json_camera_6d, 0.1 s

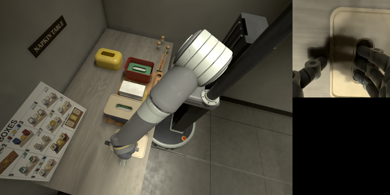R -108 304 754, -6 48 88, 22 -85 48, 58, tips 0 -42 176, 30 40 178, 0 40 178, -30 40 178. Base. Camera 836, 7 -48 -88
{"arm": {"position": [-0.108, 0.304, 0.754], "rotation": [-0.973, -0.227, 0.052, 0.224, -0.849, 0.479], "gripper": 0.058, "thumb": [0.000, -0.042, 0.176], "index": [0.030, 0.040, 0.178], "middle": [0.000, 0.040, 0.178], "ring": [-0.030, 0.040, 0.178]}, "base": [0.000, 0.000, 0.000]}

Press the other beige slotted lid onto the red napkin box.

{"arm": {"position": [-0.109, 0.304, 0.754], "rotation": [-0.972, -0.227, 0.053, 0.224, -0.849, 0.479], "gripper": 0.056, "thumb": [0.000, -0.039, 0.176], "index": [0.030, 0.037, 0.178], "middle": [0.000, 0.038, 0.178], "ring": [-0.030, 0.038, 0.178]}, "base": [0.000, 0.000, 0.000]}
